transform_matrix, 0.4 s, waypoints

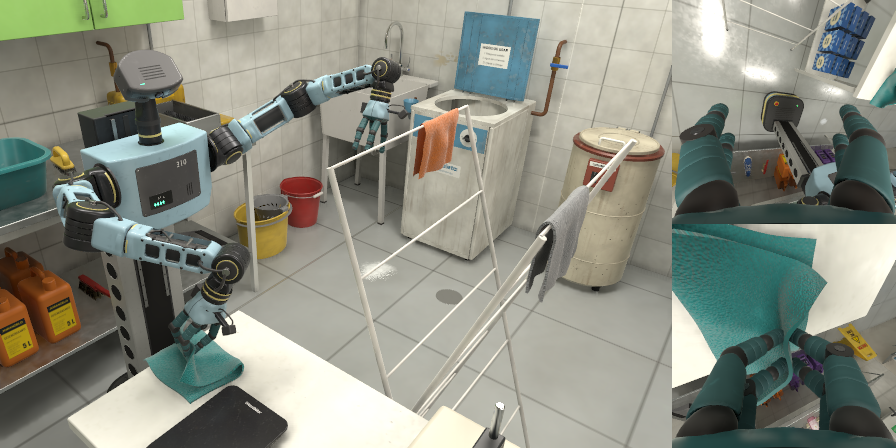R 522 -275 925, -31 -36 -88, -5 -92 40, 0, tips 18 -6 131, 19 10 132, -19 12 130, -19 -1 129. L 468 450 1155, 3 -33 -94, 22 -92 33, 112, tips 19 66 131, 19 -66 131, -19 -66 131, -19 66 131. Camera 1311 -775 1701, -54 69 -48, 78 62 2
right matrix: 0.948 -0.052 -0.314 0.522 -0.171 -0.916 -0.363 -0.275 -0.268 0.398 -0.877 0.925; gripper: 0.000; thumb: 0.018 -0.006 0.131; index: 0.019 0.010 0.132; middle: -0.019 0.012 0.130; ring: -0.019 -0.001 0.129
left matrix: 0.975 0.221 0.027 0.468 0.217 -0.917 -0.333 0.450 -0.049 0.331 -0.942 1.155; gripper: 0.112; thumb: 0.019 0.066 0.131; index: 0.019 -0.066 0.131; middle: -0.019 -0.066 0.131; ring: -0.019 0.066 0.131

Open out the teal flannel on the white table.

right matrix: 0.969 -0.111 -0.222 0.520 -0.163 -0.959 -0.231 -0.289 -0.188 0.260 -0.947 0.904; thumb: 0.018 0.008 0.124; index: 0.019 -0.011 0.121; middle: -0.019 -0.004 0.122; ring: -0.019 0.015 0.120
left matrix: 0.974 0.223 0.027 0.468 0.219 -0.919 -0.328 0.450 -0.048 0.326 -0.944 1.155
